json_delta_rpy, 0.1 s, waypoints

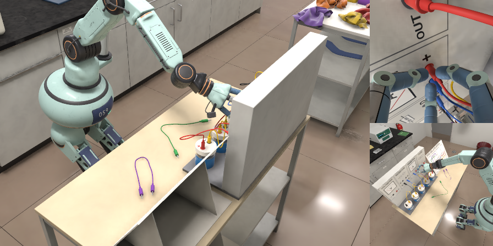R 725 -48 225, 87 28 -42, -49 65 -59, 16, tips 0 -13 143, 14 7 144, -16 8 144. Base. Camera 1028 -1092 984, -37 70 -61, 88 48 2

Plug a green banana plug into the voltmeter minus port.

{"arm": {"position": {"x": -44.4, "y": -16.4, "z": 42.6}, "rotation": {"roll": -7.9, "pitch": -2.3, "yaw": 3.7}, "grip": 0.19, "thumb": {"thumb_x": 0.0, "thumb_y": -8.0, "thumb_z": 4.2}, "index": {"index_x": 4.4, "index_y": 3.4, "index_z": 2.8}, "middle": {"middle_x": -2.5, "middle_y": 2.4, "middle_z": 2.5}}, "base": {"forward": -0.2, "left": -0.1, "turn_left": 0.0}}
